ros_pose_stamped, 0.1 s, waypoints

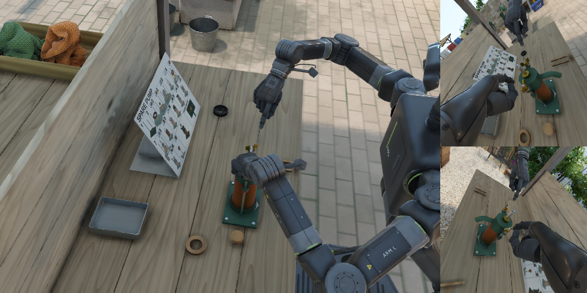R 457 -159 1057, 4 10 -99, 42 90 10, 0, tips 33 78 94, 29 110 121, 5 40 64, -10 38 58, -22 38 55. L 485 129 1051, 5 -9 -99, -42 90 -10, 0, tips 33 -78 94, 29 -109 121, 5 -40 64, -10 -38 59, -22 -37 54. Base. Camera 492 947 2000, 7 -70 -71, -99 -16 6
right_pose: {position: {x: 0.4575, y: -0.1594, z: 1.0573}, orientation: {x: 0.215, y: 0.975, z: 0.051, w: 0.011}}
right_gripper: {position: 0.0000}
right_thumb: {thumb_x: 0.0326, thumb_y: 0.0781, thumb_z: 0.0945}
right_index: {index_x: 0.0287, index_y: 0.1100, index_z: 0.1215}
right_middle: {middle_x: 0.0052, middle_y: 0.0397, middle_z: 0.0644}
right_ring: {ring_x: -0.0101, ring_y: 0.0379, ring_z: 0.0585}
right_little: {little_x: -0.0222, little_y: 0.0377, little_z: 0.0548}
left_pose: {position: {x: 0.4853, y: 0.1291, z: 1.0506}, orientation: {x: -0.217, y: 0.975, z: -0.051, w: 0.012}}
left_gripper: {position: 0.0000}
left_thumb: {thumb_x: 0.0327, thumb_y: -0.0783, thumb_z: 0.0944}
left_index: {index_x: 0.0290, index_y: -0.1095, index_z: 0.1215}
left_middle: {middle_x: 0.0053, middle_y: -0.0403, middle_z: 0.0641}
left_ring: {ring_x: -0.0099, ring_y: -0.0376, ring_z: 0.0587}
left_little: {little_x: -0.0220, little_y: -0.0372, little_z: 0.0545}
base: {forward: 0.0000, left: 0.0000, turn_left: 0.000}

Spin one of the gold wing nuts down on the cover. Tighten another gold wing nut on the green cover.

right_pose: {position: {x: 0.4580, y: -0.1592, z: 1.0570}, orientation: {x: 0.216, y: 0.975, z: 0.052, w: 0.012}}
right_thumb: {thumb_x: 0.0325, thumb_y: 0.0791, thumb_z: 0.0951}
right_index: {index_x: 0.0286, index_y: 0.1101, index_z: 0.1214}
right_middle: {middle_x: 0.0051, middle_y: 0.0399, middle_z: 0.0652}
right_ring: {ring_x: -0.0101, ring_y: 0.0379, ring_z: 0.0582}
right_little: {little_x: -0.0225, little_y: 0.0373, little_z: 0.0552}
left_pose: {position: {x: 0.4980, y: 0.1176, z: 1.0139}, orientation: {x: -0.218, y: 0.975, z: -0.050, w: 0.012}}
left_thumb: {thumb_x: 0.0326, thumb_y: -0.0784, thumb_z: 0.0945}
left_index: {index_x: 0.0291, index_y: -0.1096, index_z: 0.1214}
left_middle: {middle_x: 0.0053, middle_y: -0.0403, middle_z: 0.0640}
left_ring: {ring_x: -0.0101, ring_y: -0.0367, ring_z: 0.0603}
left_little: {little_x: -0.0218, little_y: -0.0372, little_z: 0.0544}
base: {forward: 0.0000, left: -0.0001, turn_left: 0.000}
